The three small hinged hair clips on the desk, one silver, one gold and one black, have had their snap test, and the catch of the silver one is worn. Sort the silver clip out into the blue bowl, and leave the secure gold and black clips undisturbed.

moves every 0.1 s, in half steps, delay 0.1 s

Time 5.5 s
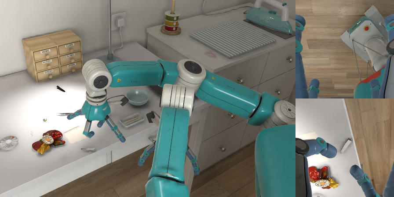C536 R466671436494600503459500409029t500478611i597500608m500520611r403500608e537632459 L521657390500600500515500599126t500573623i573500623m500427623r427500623e518627322

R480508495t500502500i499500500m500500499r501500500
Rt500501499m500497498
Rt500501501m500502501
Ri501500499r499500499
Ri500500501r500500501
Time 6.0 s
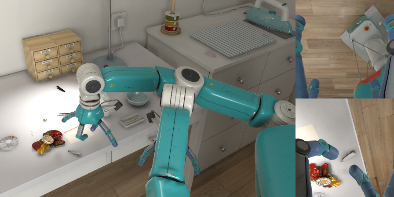C536 R462673435492600504456500410025t500480611i595500609m500518610r405500609e535634451 L521657390500600500515500599126t500573623i573500623m500427623r427500623e518627322

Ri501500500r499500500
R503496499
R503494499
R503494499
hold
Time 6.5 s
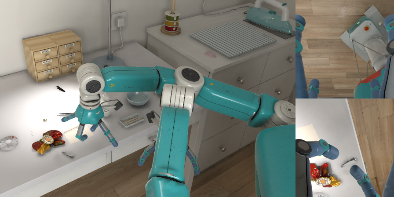C536 R462673435492600504456500410026t500480612i596500608m500520611r404500608e535634451 L521657390500600500515500599126t500573623i573500623m500427623r427500623e518627322

hold
hold
R488506492504494506500
R475516483506488514500
R465528476507486517500
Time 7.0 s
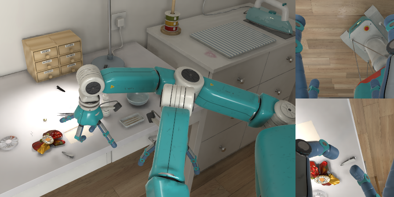C536 R460674434489599505459500409026t500480612i596500609m500520611r404500609e535634451 L521657390500600500515500599126t500573623i573500623m500427623r427500623e518627322

R459534475507486517500
R458538477505486516500
R464538482506486514500
R476536490505490512500
R486530493504492511500
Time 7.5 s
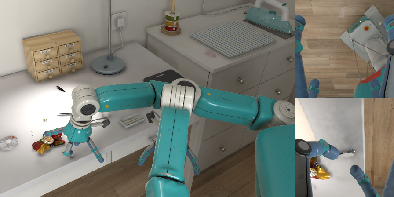C536 R449685428474596508471500404026t500480612i596500609m500520611r404500609e533640443 L521657390500600500515500599126t500573623i573500623m500427623r427500623e518627322

R494522499
R497512501
hold
hold
hold
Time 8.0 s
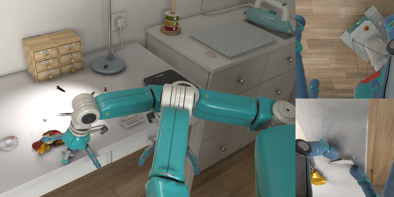C536 R447690427470595508474500404026t500480612i596500609m500520611r404500609e532643445 L521657390500600500515500599126t500573623i573500623m500427623r427500623e518627322

R498500499t500506499m500495500
R496504498
Rm500495500
Rt500504500m500495500
Rt500504500m500495500
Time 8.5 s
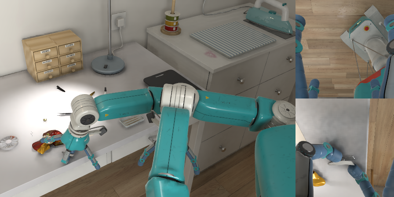C536 R447690427470595508474500404016t500486611i596500609m500515611r404500609e532644443 L521657390500600500515500599126t500573623i573500623m500427623r427500623e518627322

Rm500495500
Rt500504500m500495500
Rt500504500m500495500
Rt500504500m500495500
Rt500501499m500497498
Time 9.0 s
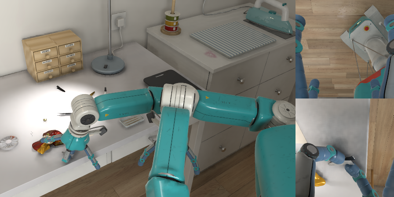C536 R447690427470595508474500404006t500491611i596500609m500510612r404500609e532644443 L521657390500600500515500599126t500573623i573500623m500427623r427500623e518627322

Rt500502497i497500503m500495495r503500503
Ri494500505r506500505
R501494498t500504498i493500505m500494497r507500505
R503486499t500503499i495500504m500496498r505500504
R504472502i496500503r504500503
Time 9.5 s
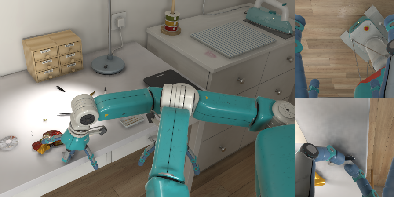C536 R447690427471595508474500404005t500491611i590500613m500509611r410500613e532644443 L521657390500600500515500599126t500573623i573500623m500427623r427500623e518627322

R504464506i496500503r504500503
R508454511i498500502r502500502
R513450515
R515454519
R513464513i502500498r498500498
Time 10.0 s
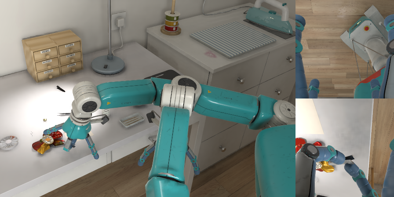C536 R449680430470595508474500404005t500491611i588500616m500509611r412500616e533639445 L521657390500600500515500599126t500573623i573500623m500427623r427500623e518627322

R509480509
hold
Ri499500500r501500500
R501496498
hold
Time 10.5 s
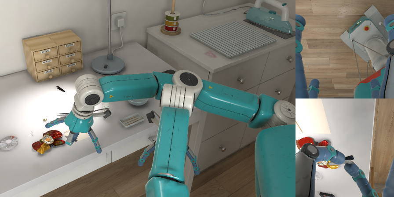C536 R450677432470595508474500404005t500491611i588500615m500509611r412500615e534636449 L521657390500600500515500599126t500573623i573500623m500427623r427500623e518627322

hold
R511488510
R520478523
R531466540
R539456551
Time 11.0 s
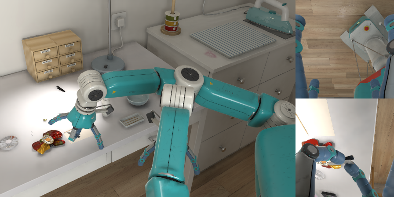C536 R452674435470595508474500404005t500491611i587500615m500509611r413500615e535634453 L521657390500600500515500599126t500573623i573500623m500427623r427500623e518627322

R547448563499500497500
R551444572498500495500
R556444577497500492500
R559448579498500490500
R562456582497500487500
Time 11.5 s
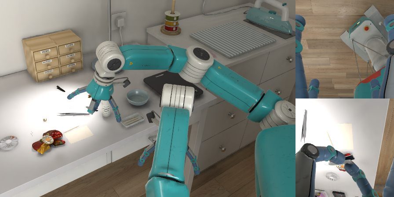C536 R465660454474596507474500404005t500491611i587500615m500509611r413500615e544627473 L521657390500600500515500599126t500573623i573500623m500427623r427500623e518627322

R563462585496500487500
R563470585496500487500
R564476583496500487500
R563488585496500485500
R562498587496500485500e542498541
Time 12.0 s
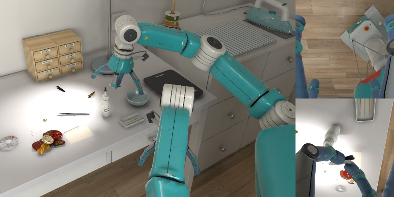C536 R482653477486599503474500404005t500491611i587500615m500509611r413500615e556624488 L521657390500600500515500599126t500573623i573500623m500427623r427500623e518627322

R559516588497500487500
R557534582497500487500
R547558568497500487500
R536570549497500492500
R524570532498500495500
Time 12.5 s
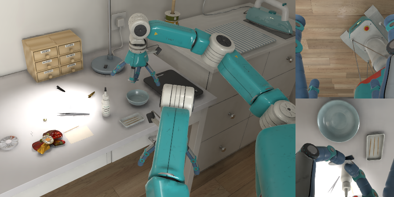C536 R496663498498600501474500403005t500491611i587500615m500509611r413500615e567627500 L521657390500600500515500599126t500573623i573500623m500427623r427500623e518627322

R515564519
R506554510501500498500
R504540506
R501520503
R502504501
